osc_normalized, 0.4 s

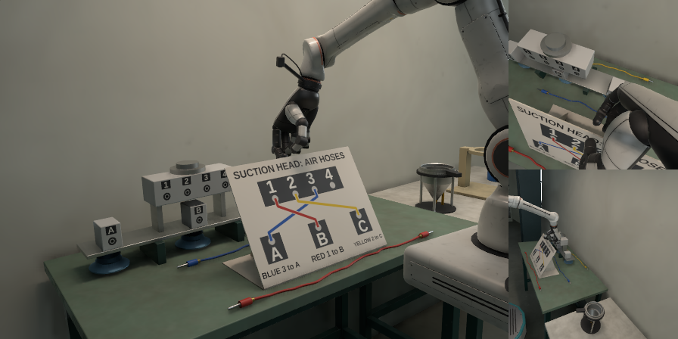R 585 176 263, -50 30 -81, 86 6 -50, 15, tips 24 40 155, 24 92 157, 9 62 106, -14 57 94, -30 56 85. Base. Camera -403 825 490, 86 -47 -21, -48 -87 -4

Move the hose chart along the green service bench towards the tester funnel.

[-0.064, -0.017, -0.112, 0.000, 0.000, 0.000, 0.78, 0.000, 0.000, 0.000, 0.000, 0.000, 0.000, 0.000, 0.000, 0.000, 0.000, 0.000, 0.000, 0.000, 0.000, 0.000, 0.000, 0.000, 0.000]
